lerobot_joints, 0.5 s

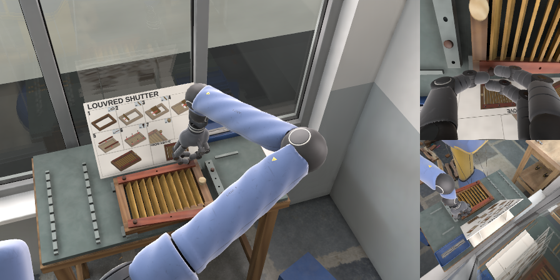R joints 14 109 -26 108 -66 19 35, 522 -739 80, 11 11 -99, 33 94 14, 0, tips 0 -13 160, 15 16 161, -15 1 157. Torso joints 581. Base. Camera -363 -110 1386, 52 -43 -74, -61 -79 3
{"j1.pos": 14.2, "j2.pos": 109.5, "j3.pos": -25.7, "j4.pos": 107.9, "j5.pos": -66.0, "j6.pos": 18.6, "j7.pos": 35.0, "grip.pos": 0, "thumb_x.pos": 0.0, "thumb_y.pos": -12.5, "thumb_z.pos": 159.7, "index_x.pos": 15.2, "index_y.pos": 16.5, "index_z.pos": 160.7, "middle_x.pos": -15.2, "middle_y.pos": 1.5, "middle_z.pos": 157.3, "t1.pos": 580.9, "forward.pos": 0.0, "left.pos": 0.0, "turn_left.pos": 0.0}

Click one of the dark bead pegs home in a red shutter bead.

{"j1.pos": 13.8, "j2.pos": 108.8, "j3.pos": -25.7, "j4.pos": 107.8, "j5.pos": -65.8, "j6.pos": 18.0, "j7.pos": 35.0, "grip.pos": 0, "thumb_x.pos": 0.0, "thumb_y.pos": 0.5, "thumb_z.pos": 151.7, "index_x.pos": 15.2, "index_y.pos": 1.4, "index_z.pos": 152.7, "middle_x.pos": -15.2, "middle_y.pos": -2.3, "middle_z.pos": 154.9, "t1.pos": 580.9, "forward.pos": 0.0, "left.pos": 0.0, "turn_left.pos": 0.0}
